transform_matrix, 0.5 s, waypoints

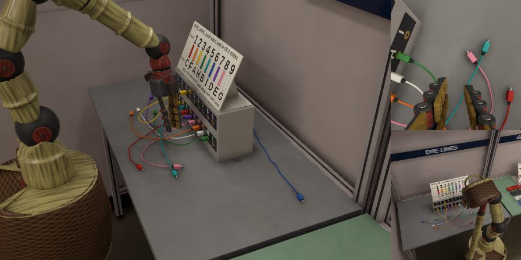R 461 19 991, 7 -15 -99, -90 -43 0, 24. Base. Camera 83 -1185 1737, 31 80 -52, 93 -38 -3
matrix: 0.421 -0.905 0.066 0.461 -0.892 -0.426 -0.148 0.019 0.162 0.004 -0.987 0.991; gripper: 0.024
base: 0.000 0.000 0.000

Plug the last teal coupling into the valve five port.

matrix: -0.106 -0.994 -0.028 0.428 -0.979 0.109 -0.173 -0.082 0.175 0.009 -0.984 0.926
